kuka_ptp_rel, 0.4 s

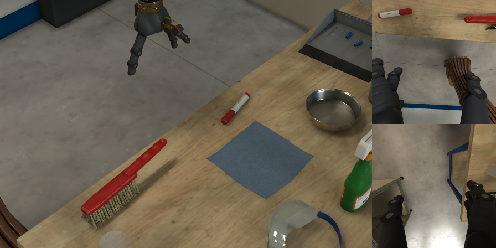R joints 53 0 61 0 -114 -90, 699 -237 1114, 0 0 -100, 0 100 0, 126, tips 0 -75 145, 23 74 147, 0 74 147, -23 74 147. L joints -3 70 115 -110 96 -66, 419 463 1092, 0 0 -100, 0 -100 0, 126, tips 0 76 145, 23 -99 132, 0 -74 147, -23 -99 132. Torso joints 917. Camera 1366 -373 2056, -51 51 -69, 72 70 -1

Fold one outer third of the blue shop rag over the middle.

R: PTP_REL {A1 0.45, A2 -0.01, A3 0.08, A4 -0.01, A5 -0.55, A6 0.00}
L: PTP_REL {A1 0.39, A2 0.68, A3 0.18, A4 0.81, A5 0.17, A6 0.28}
SET_torso({t1 -12.7})
